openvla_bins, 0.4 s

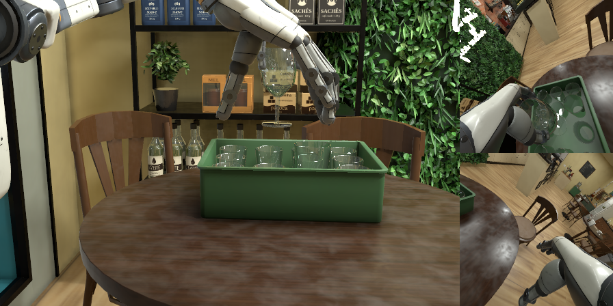R 52 -49 578, 0 97 23, 100 2 -8, 96, tips 15 -12 123, 21 106 124, 4 106 125, -13 107 122, -28 104 102. L 103 -186 1018, 0 98 21, -94 7 -34, 63, tips 15 -7 125, 21 -86 126, 4 -85 126, -13 -81 122, -28 -82 110. Camera 1109, 0 -97 -23

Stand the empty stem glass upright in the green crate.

128 128 128 128 128 128 255 128 128 128 128 128 128 128 128 128 128 128 128 128 128 128 120 154 154 128 125 126 129 128 128 128 128 128 128 128 128 128 128 128 128 128 128 128
